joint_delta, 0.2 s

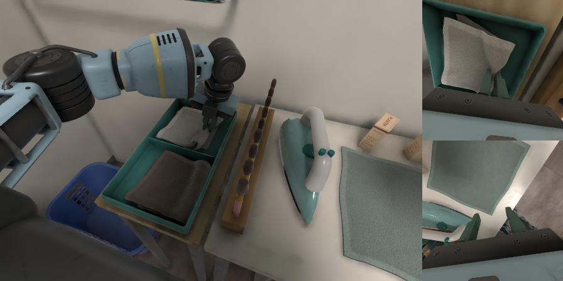R joints 139 62 -93 121 -75 97 -69, 420 -285 1011, 0 0 -100, -79 -62 0, 56. L joints 115 26 -90 79 80 -96 53, 589 178 865, 0 19 -98, -1 -98 -19, 8. Torso joints 380. Base. Head 20 49. Camera 197 27 1279, 62 23 -75, 35 -94 0

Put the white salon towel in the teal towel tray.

L498483500492497497509496 E499500
